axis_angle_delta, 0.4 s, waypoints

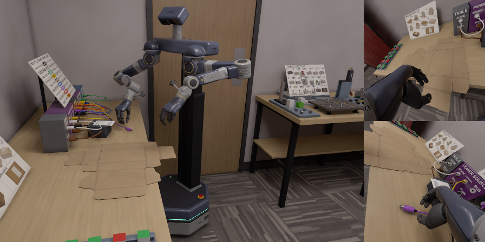R 399 -75 57, 5 9 -99, 95 29 7, 24, tips 15 27 125, 24 66 125, 6 66 126, -10 40 66, -21 40 59. L 382 332 172, 2 -20 -98, -100 -9 0, 28, tips 15 -26 124, 24 -68 125, 6 -69 125, -10 -40 66, -21 -39 60. Base. Camera 1221 1361 667, -63 -69 -35, -74 67 2

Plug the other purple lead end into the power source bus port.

right position: -0.7 2.0 -1.5; rotation: -0.85 -0.38 0.36 11.4; gripper: 2.5; thumb: 0.0 0.0 0.0; index: 0.0 0.0 0.0; middle: 0.0 0.0 0.0; ring: 0.0 0.0 -0.1; little: 0.0 0.0 -0.1
left position: 0.0 0.0 0.0; rotation: 0.57 0.37 -0.74 0.1; gripper: 2.8; thumb: 0.0 0.0 0.0; index: 0.0 0.0 0.0; middle: 0.0 0.1 0.0; ring: 0.0 0.0 0.0; little: 0.0 0.0 0.0
base: 0.0 0.0 0.0
